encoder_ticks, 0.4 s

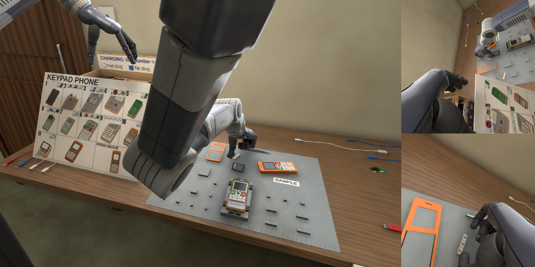R joints -60 24 73 73 -35 -45 19, 531 -175 838, 0 0 -100, 93 -37 0, 27, tips 16 18 107, 16 76 108, 6 44 74, -10 40 66, -22 39 59. L joints 62 61 -63 107 86 -90 -29, 429 196 1153, 0 0 -100, -42 91 0, 96, tips 15 12 123, 21 -106 124, 4 -106 125, -13 -107 122, -28 -104 102. Torso joints 731. Base. Camera -141 -245 1294, 83 25 -49, 29 -96 1
1368,2324,2882,2876,1655,1534,2262,27,16,18,107,16,76,108,6,44,74,-10,40,66,-22,39,59,2758,2737,1336,3263,3022,1025,1715,96,15,12,123,21,-106,124,4,-106,125,-13,-107,122,-28,-104,102,731,0,0,2048

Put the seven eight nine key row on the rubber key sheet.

1373,2315,2883,2841,1646,1567,2282,27,16,18,107,16,76,108,6,44,74,-10,40,66,-21,39,59,2758,2738,1336,3262,3022,1025,1715,96,15,12,123,21,-106,124,4,-106,125,-13,-107,122,-28,-104,102,731,0,0,2048
